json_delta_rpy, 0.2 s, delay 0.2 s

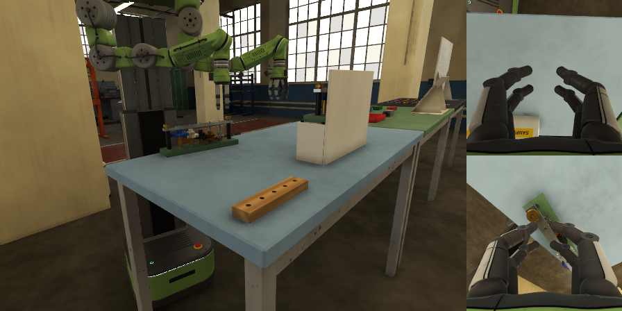R 352 207 1030, 0 -1 -100, 89 -46 0, 20, tips 19 -18 146, 18 18 146, -18 17 146, -18 -17 146. L 263 588 1044, 1 -1 -100, -26 97 -1, 38, tips 18 27 147, 18 -27 146, -18 -27 147, -18 27 147. Base. Camera 1320 -308 1118, -83 48 -27, 51 86 -3

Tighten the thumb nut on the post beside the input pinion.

{"right": {"position": {"x": -3.7, "y": 8.9, "z": -4.4}, "rotation": {"roll": 0.1, "pitch": 0.1, "yaw": 4.5}, "grip": 0.18}, "left": {"position": {"x": -0.2, "y": -0.3, "z": 0.1}}}
